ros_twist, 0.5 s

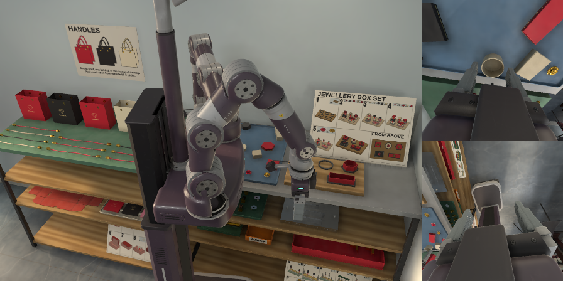R 328 -117 251, 0 0 -100, 0 -100 0, 94. L -84 516 51, 0 0 -100, -15 -99 0, 62. Base. Camera 245 -1033 1122, -15 81 -57, 99 15 -6

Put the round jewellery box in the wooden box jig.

right_twist: {linear: {x: 0.000, y: 0.000, z: 0.000}, angular: {x: 0.00, y: 0.00, z: 0.00}}
right_gripper: {position: 0.094}
left_twist: {linear: {x: 0.000, y: -0.001, z: -0.034}, angular: {x: 0.00, y: 0.00, z: 0.00}}
left_gripper: {position: 0.062}
cmd_vel: {linear: {x: 0.000, y: 0.000}, angular: {z: 0.000}}
